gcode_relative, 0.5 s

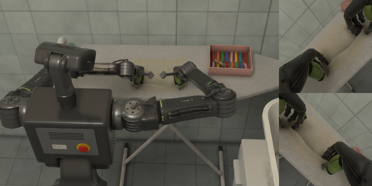R 469 -372 895, 5 2 -100, 98 21 5, 16, tips 10 28 124, 21 57 126, 4 60 125, -12 57 122, -28 56 109. L 468 -193 895, 4 -1 -100, -98 22 -5, 26, tips 9 -29 124, 21 -59 126, 4 -81 125, -12 -60 121, -28 -55 109. Camera -913 -367 2268, 69 9 -72, 8 -100 -5

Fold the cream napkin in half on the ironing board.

T1 G91 G1 X-5.6 Y1.2 Z0.1 A0.2 B-0.2 C0.3 S0.0
T1 M100 (thumb) 0.0 9.1 0.0
T1 M100 (index) 0.1 -6.7 -0.1
T1 M100 (middle) 0.0 -7.7 0.2
T1 M100 (ring) -0.1 -7.0 0.2
T1 M100 (little) 0.3 -4.6 0.1
T2 G91 G1 X-5.3 Y-0.9 Z0.3 A-0.1 B-0.6 C-0.1 S10.9
T2 M100 (thumb) 0.1 -8.6 -0.7
T2 M100 (index) 0.1 8.4 -1.2
T2 M100 (ring) 0.0 6.1 0.1
T2 M100 (little) -0.1 3.1 0.1
